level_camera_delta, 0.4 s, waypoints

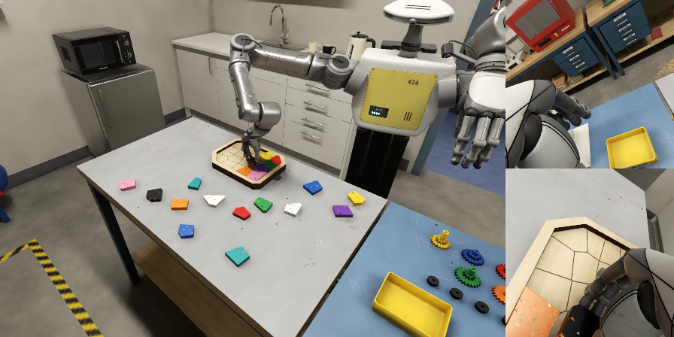R -1 633 956, 10 99 -14, -59 17 79, 33, tips 14 25 134, 26 75 135, 7 75 135, -11 46 60. L 432 304 510, 0 100 0, 42 0 91, 104, tips 9 10 133, 25 -112 135, 7 -113 135, -11 -113 131. Base. Camera 1543, 0 58 81, 100 0 0

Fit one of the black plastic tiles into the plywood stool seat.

R500502499502499502485t499514497i499492498m499494498r500500500 L500500500 B500500500
